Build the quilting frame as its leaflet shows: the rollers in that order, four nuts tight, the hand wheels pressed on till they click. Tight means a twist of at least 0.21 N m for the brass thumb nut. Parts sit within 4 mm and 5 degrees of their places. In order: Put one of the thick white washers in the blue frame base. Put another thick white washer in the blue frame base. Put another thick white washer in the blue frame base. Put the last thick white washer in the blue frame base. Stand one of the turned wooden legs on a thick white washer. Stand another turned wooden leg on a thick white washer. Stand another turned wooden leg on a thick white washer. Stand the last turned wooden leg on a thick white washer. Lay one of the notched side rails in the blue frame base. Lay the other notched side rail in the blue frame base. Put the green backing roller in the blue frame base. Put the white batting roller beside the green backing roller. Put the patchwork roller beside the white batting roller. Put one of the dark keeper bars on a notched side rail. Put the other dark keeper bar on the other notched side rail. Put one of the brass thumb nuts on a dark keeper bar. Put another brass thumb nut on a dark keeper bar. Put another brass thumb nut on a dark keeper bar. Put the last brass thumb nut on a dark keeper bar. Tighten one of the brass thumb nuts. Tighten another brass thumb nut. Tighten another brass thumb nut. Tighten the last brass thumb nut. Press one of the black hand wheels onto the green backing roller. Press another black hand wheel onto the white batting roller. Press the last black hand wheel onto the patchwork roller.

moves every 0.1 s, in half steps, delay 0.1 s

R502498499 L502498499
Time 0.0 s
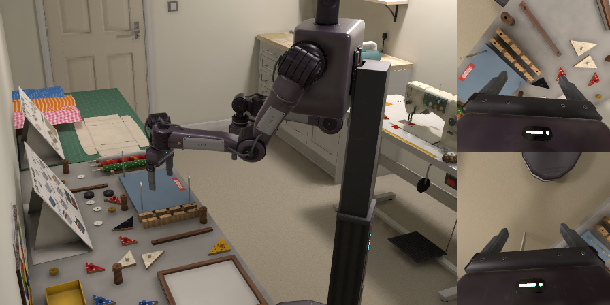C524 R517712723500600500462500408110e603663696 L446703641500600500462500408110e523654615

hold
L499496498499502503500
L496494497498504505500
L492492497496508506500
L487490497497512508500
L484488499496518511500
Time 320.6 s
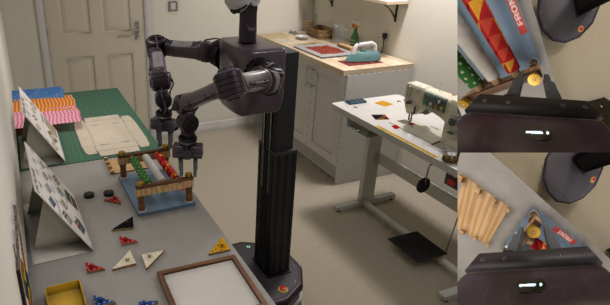C524 R436718752500600500598500479041e424621818 L466718683500600500599500514041e506612633

R501498502500392500500 L503498501500392500500
R503498501500392500500e500484491 L503500501500392500500e504516494
R503498501500392500500 L501500502500392500500
R502500499500392500500 L501498502500392500500
R502500499500392500500e499484489 L503498501500392500500e503514496
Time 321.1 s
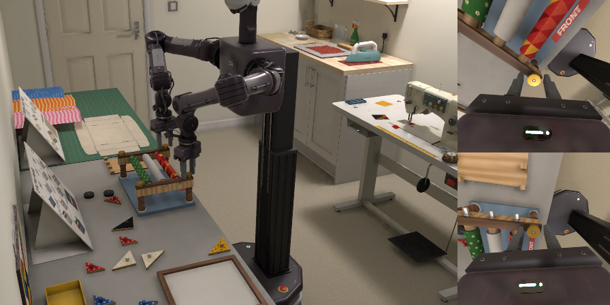C524 R436718752500600500567499574041e423617817 L466717683500600500537500593041e508617631

R501498502498392501500 L503498501500392500500
R501498502498392501500 L503498501498392501500
R503500501500392500500e500480491 L501500502498392501500e497512499
R503498501500392500500 L501500502500392500500
R503498501500392500500 L500498500500392500500
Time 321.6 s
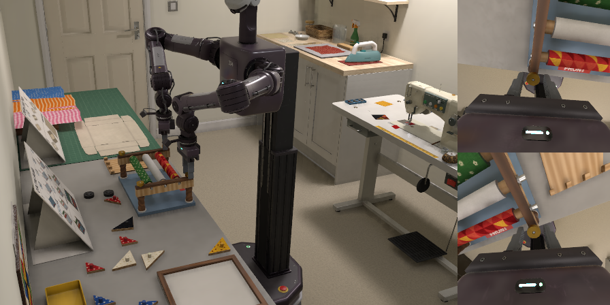C524 R436718752500600500469500595041e424612815 L466717683500600500438500579041e509621630

R503498501500392500500e502480486 L502498499500392500500e502512499
R503498501500392500500e501490493 L503498501500392500500e496492500
R501498502500392500500 L504498503500392500500e496492502
R501498502500392500500e499498498 L501498502500392500500
R500498500498392501500e499504503 L501498502500392500500e498506501
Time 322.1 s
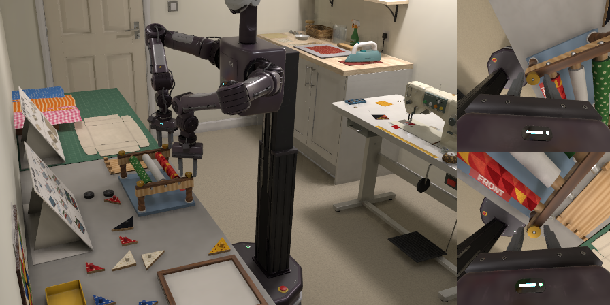C524 R436717752500600500402500521041e424609813 L466717683500600500401500486041e509622630

R500500500500392500500e499506503 L502498499500392500500e492492502
R503500501500396500500 L503498501500396500500
R503498501500416500500 L503498501500416500500
R503498501500438500460e499510503 L503500501500440500460e494504501
R501500502500468500500 L501500502500466500500
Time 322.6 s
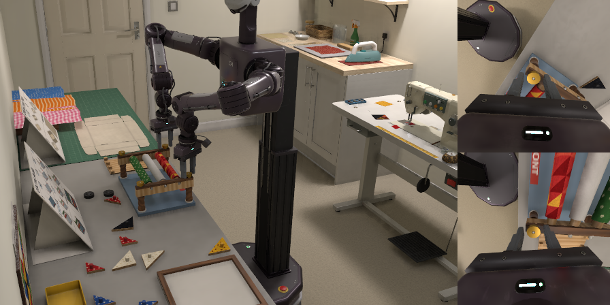C524 R436717751500600500424500435041e424609813 L466717683500600500451500413041e509622630

R501500502500492500500 L501498502
hold
R503498501500500500500
hold
R500498500500506500500 L503500501500506500500
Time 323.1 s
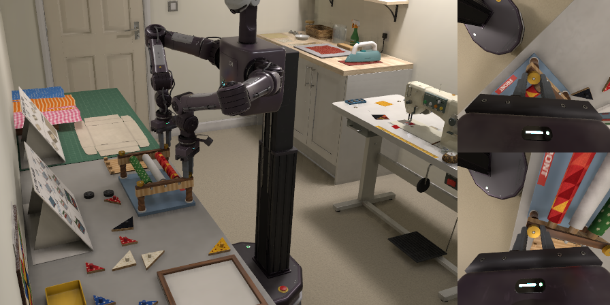C524 R436718752500600500430500429025e424610814 L466717683500600500459500409026e509622630

R500498500500534500500 L502500499500536500500
R501498502500568500500 L502500499500568500500
R501498502500590500500 L502500499500590500500
R503498501500604500500 L502500499500604500500e495482503
R503498501500608500500 L502500499500608500500
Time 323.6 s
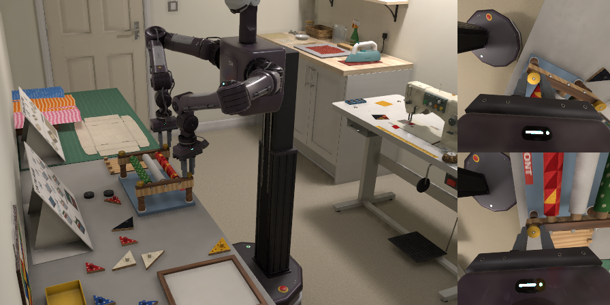C524 R436718752500600500403500477025e424614816 L466717683500600500417501445025e508619630

R503498501500608500500 L501500497500608500500
R503498501500608500500e500514504 L499500498500608500500
R502500499500608500500 L499500498500610500500e490482507
R502500499500608500500 L497500499501610502500
R501500502500608500500 L497500499501608502500
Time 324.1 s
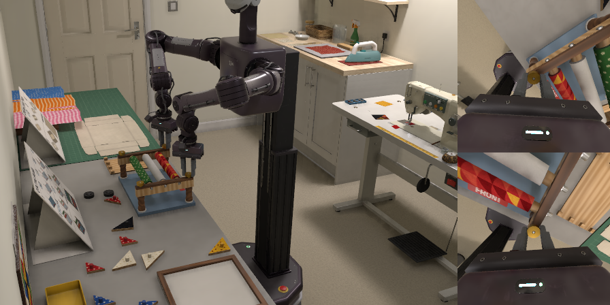C524 R436718752500600500431500573025e423618817 L467717683501600500410501545025e507615631

R503500501500608500500 L497500499499608503500e491482509
R502500499500608500500 L497500499501610502500
R502500499500608500500e500514500 L496500500501608502500
R502500499500608500500e499496494 L496500500501608502500e491482509
R503500501500608500500e499490494 L496500500501610502500
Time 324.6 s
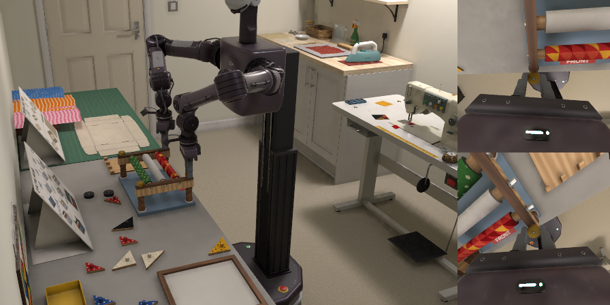C524 R436718752500600500529500596025e424622819 L467717683501600500493500600025e506611633

R503500501500608500500 L496500500501610502500e498502501
R503500501500608500500 L495500503501608502500
R503500501500608500500e499492494 L495502503501608502500
R503500501500608500500 L497500504503610501500e503506496
R503498501500608500500 L497500504503608501500
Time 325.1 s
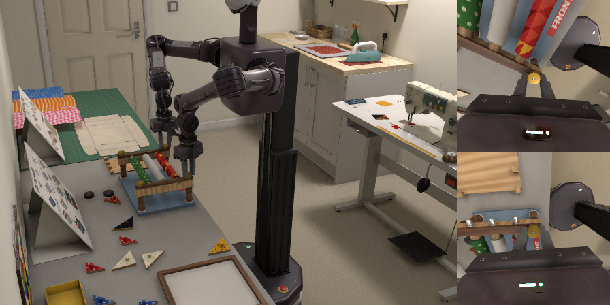C524 R436718752500600500597500523025e424621819 L467717683500600499583500556025e505610633

R503498501500608500500e500508500 L498500505503608501500
R501498502500604500500e498488492 L498500505501606502500e498508501
R501498502500584500500 L498500505500586500500
R501498502500560500500 L500500504502562499500
R501498502500532500500e499502498 L500500504502534499500
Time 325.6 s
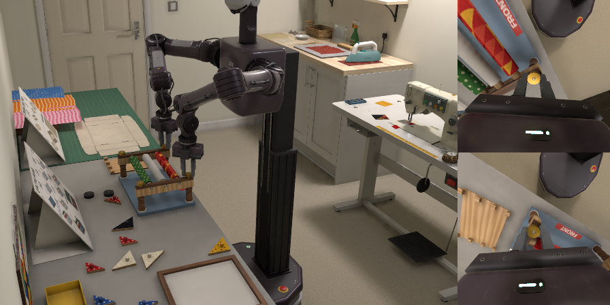C524 R436718752500600500577500437025e424622819 L466717683500600499595500468025e505610633

R501498502500510500500
hold
hold
R501498502500500500516 L500500504500500500516
hold
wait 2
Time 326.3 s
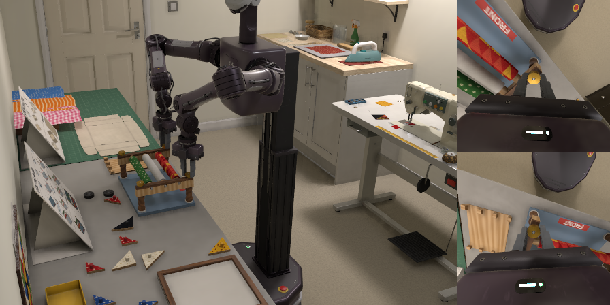C524 R436718752500600500571500430025e424622819 L466717683500600499591500459025e505610634

hold
hold
R503500501500482500500 L504500503500482500500
R503500501500448500500 L504500503501448502500
R503498501500418500500e499486494 L503498501501420502500
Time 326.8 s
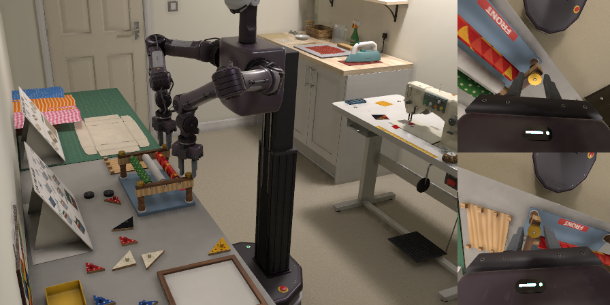C524 R436718752500600500579500439041e424621819 L466718683500600500595500470041e505611633

R503498501500402500500 L502498499500402500500
R503500501500394500500e499482489 L502500499500394500500
R501500502500392500500 L503500501500392500500
R500498500500392500500 L503498501500392500500
R502498499500392500500e499484489 L500498500500392500500e503514496
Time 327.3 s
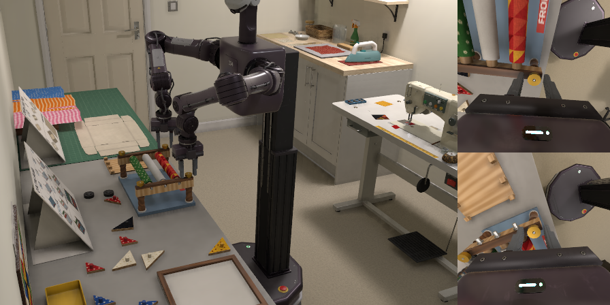C524 R436718752500600500595500531041e423617817 L466717683500600500579500561041e507616631

R503498501500392500500 L500498500500392500500
R503498501500392500500 L501500502500392500500
R503500501500392500500e502480490 L503500501500392500500e498514496
R501498502498392501500 L503498501498392501500
R503498501500392500500 L501498502498392501500
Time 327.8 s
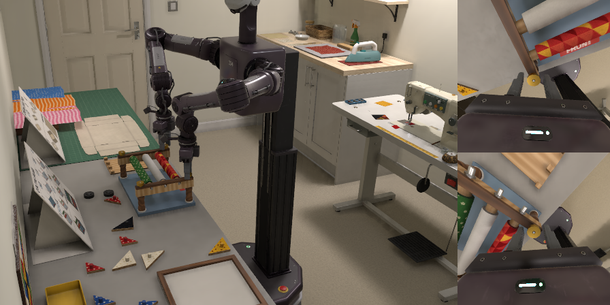C524 R436718752500600500521500598041e424612815 L466717683500600500486500599041e508620630

R503498501500392500500e501480488 L502500504500392500500
R500498500500392500500 L503500501500392500500
R501498502500392500500e500502500 L502498499500392500500e496494500
R504500503500392500500 L503498501500392500500e496488502
R504500503500392500500e498506501 L501498502500392500500
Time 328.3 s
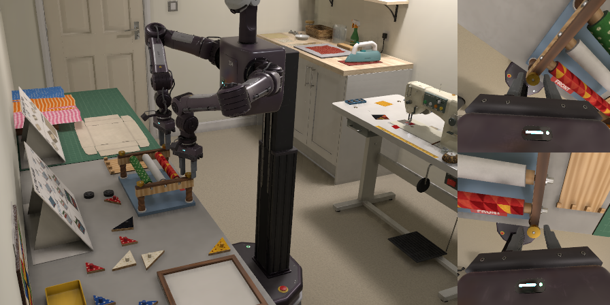C524 R436717752500600500426500567041e424609813 L466717683500600500407500538041e509621630

R503498501500392500500 L501500502500392500500
R501498502499394498500 L503500501500392500500e494496505
R503498501499392498500e499504503 L503500501500392500500e495488504
R503498501498392501500 L503498501500392500500
R501500502498406501500 L501498502500404500500
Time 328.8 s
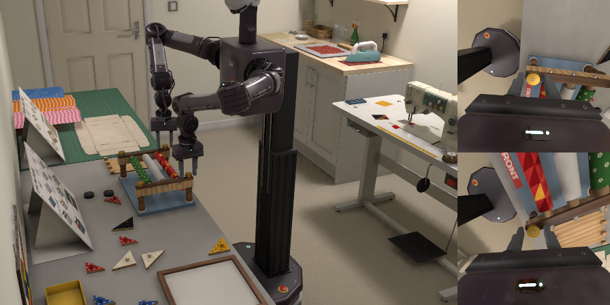C524 R436717752500600500405501469041e424609813 L466718683500600500421500439041e509622630

R502500499500426500500 L503500501500426500500e500506500
R502498499500454500460 L502498499500454500460
R503498501500480500500 L503498501500482500500
L501498502500496500500
hold
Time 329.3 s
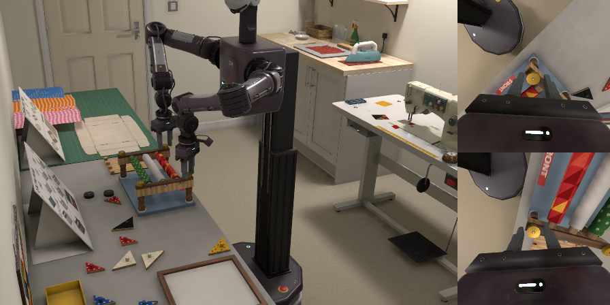C524 R436717752500600500430500428041e424607812 L466718683500600500459500409040e509623630

hold
hold
hold
hold
R501500502500520500500 L502500499500518500500
R501498502500552500500 L502500499500552500500
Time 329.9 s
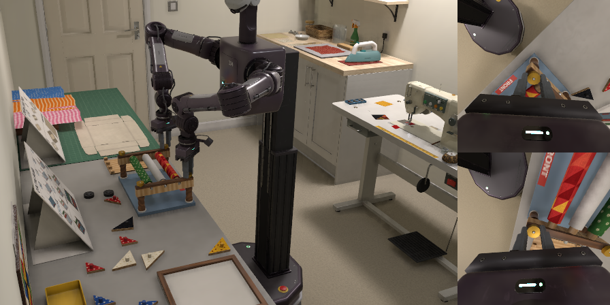C524 R436717752500600500429500430025e424608813 L466717683500600501457501410025e509623630

R501500502500576500500 L502500499498580501500
R501500502500594500500 L502500499498598501500e495488503
R501500502500602500500 L502500499500606500500
R501500502500604500500 L501500497498608501500e495482503
R501500502500604500500 L501500497498608501500
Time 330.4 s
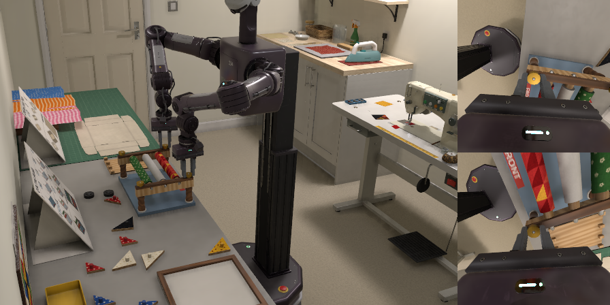C524 R436717752500600500400500505025e424613815 L466717683500600500404500472025e508620630

R501500502500604500500 L501500497498608501500
R501500502500606500500e499514503 L498500496500608500500e495484504
R501500502500606500500 L499500498500608500500
R501500502500604500500 L499500498499608503500
R501500502500604500500 L497500499499608503500e494482505
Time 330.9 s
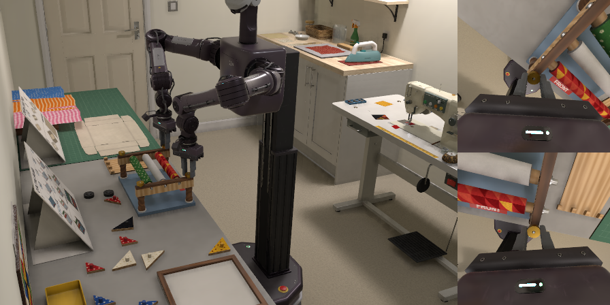C524 R436718752500600500451500587025e424618817 L467718683501600500427501568025e507616631

R501498502500604500500 L497500499499608503500
R501498502500604500500e500512500 L496500500501608502500
R503498501500604500500 L496500500501608502500
R503498501500604500500 L496500500501608502500e491480509
R503498501500604500500 L494500501501608502500
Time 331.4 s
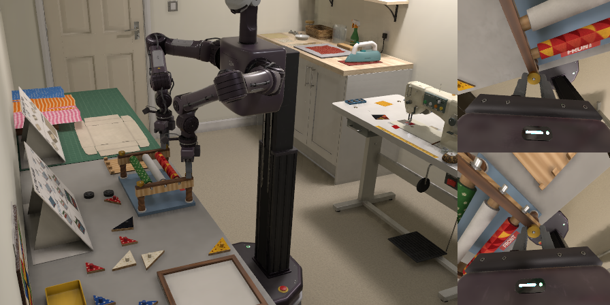C524 R436718752500600500548500588025e424622819 L467718683501600500520500598025e505611633

R503498501500606500500e500494496 L495500503501608502500e501502497
R503500501500594500500 L495500503501596502500
R503500501500572500500e499498498 L495500504501574502500
R503500501499548498500 L495500504501548502500
R501500502 L495500504501522502500
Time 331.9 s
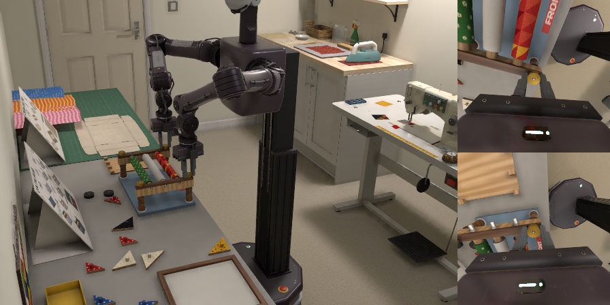C524 R436718752500600500597500525027e423621818 L467718683501600499586500550026e505609634

R501500502500506500500
L497498504501504502500
hold
hold
R501500502500524500500 L497500504501524502500
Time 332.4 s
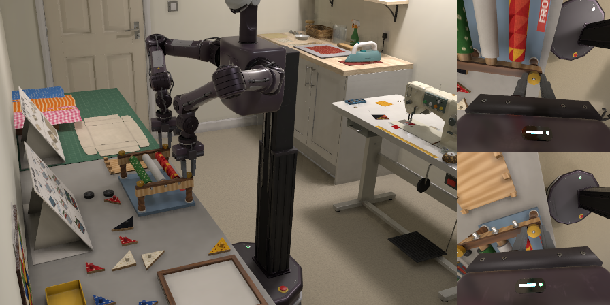C524 R436718752500600500598500520026e423621818 L467718683501600499589500546026e505609634

R502500504500544500500 L497500504501546502500e503510496
R502500504500550500500 L498500505501552502500e505518493
R503500501500548500500e499496498 L498498505501550502500
R503500501500530500500 L499498503501532502500
hold
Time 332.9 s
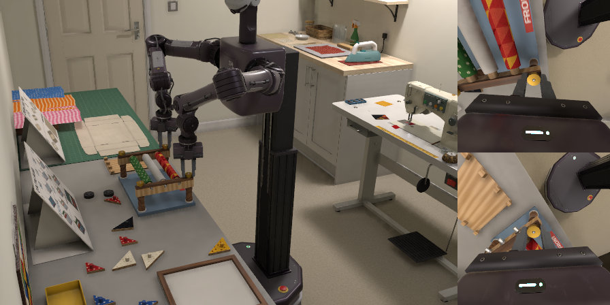C524 R436718752500600500598500482027e424622819 L466718683500600500599500511027e506611633

L498498501500506500500
hold
hold
R503500501500522500500 L498498501501522502500
R503500501500542500500 L498498501501544502500
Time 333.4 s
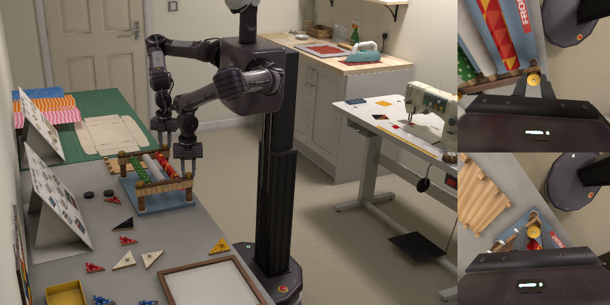C524 R436718752500600500597500475026e424622819 L467718683500600500600500503027e506611633

R503500501500548500500 L498498501498552501500
R503500501500546500500e499502498 L498498501498550501500
R503500501500530500500 L498498501501530502500
R502500499500512500500 L498498501501510502500
hold
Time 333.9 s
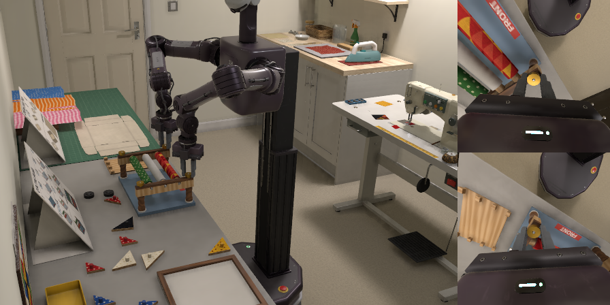C524 R436718752500600500585501447026e423623819 L467718683500600500596500471027e505609634

hold
R503500501499502498516 L498498501499502503516
hold
L498498501500500500500
hold
hold
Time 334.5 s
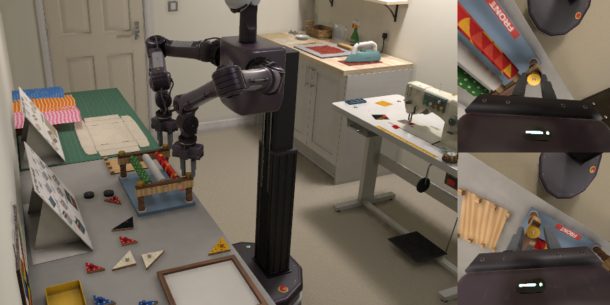C524 R437718752501600500584500446042e424623819 L466718683500600500596500470043e505609634

R500498500
hold
hold
hold
hold
R503486501e500482496 L501486502
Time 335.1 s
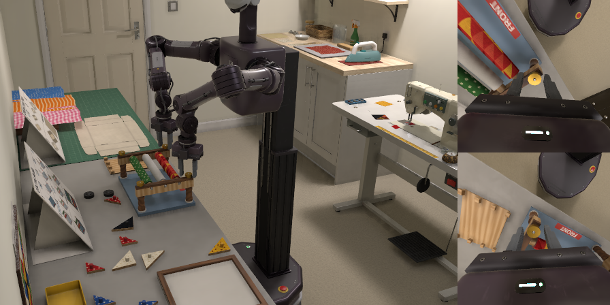C524 R436718752501600500584500446042e424623819 L466717683500600500596500470043e505609634

R502474499500496500500e500468496 L504472498500498500500
R505468491501480502500e498468487 L510462475504482500500
R506470481501462502514e497476475 L516460450509464500500
R507482474500444500500e496484473 L517470436513448498500
R506496472500434500500e495488471 L517484434515436499500
